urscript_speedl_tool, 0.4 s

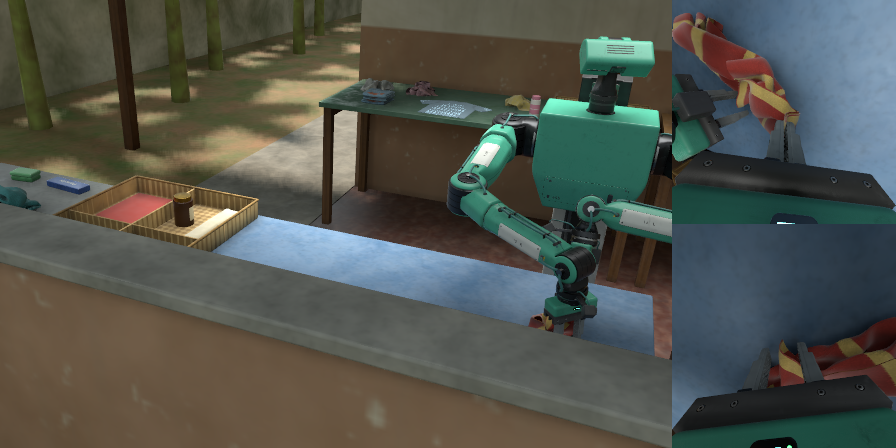R 576 880 1296, 11 99 3, -96 12 -25, 37. L 623 815 1424, -15 93 -34, 46 37 80, 3. Base. Camera 903, 1 41 91, 100 -2 0

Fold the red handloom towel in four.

speedl(in_tool([0.001, 0.002, 0.005, 0.02, 0.01, 0.00]), a=5) # right
rq_move(178) # right
speedl(in_tool([0.000, 0.000, 0.000, 0.00, 0.00, 0.00]), a=5) # left
rq_move(248) # left
set_base([0.000, 0.000, 0.000])
